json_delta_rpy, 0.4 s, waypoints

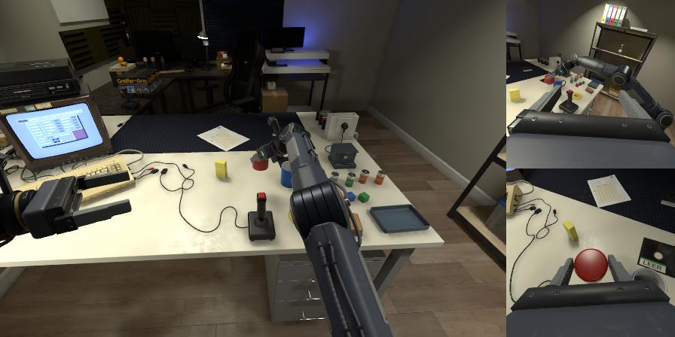R 794 -72 177, 60 41 -69, 56 -83 0, 65. L 384 219 377, 41 -91 -7, -90 -41 16, 110. Camera 60 -3 652, 81 -4 -59, -5 -100 0

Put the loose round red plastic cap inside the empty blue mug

{"right": {"position": {"x": 42.9, "y": -131.0, "z": -13.7}, "rotation": {"roll": -0.1, "pitch": -0.1, "yaw": -23.5}, "grip": 0.55}, "left": {"position": {"x": 0.1, "y": -0.4, "z": 0.0}, "rotation": {"roll": 0.1, "pitch": -0.1, "yaw": 0.0}}}
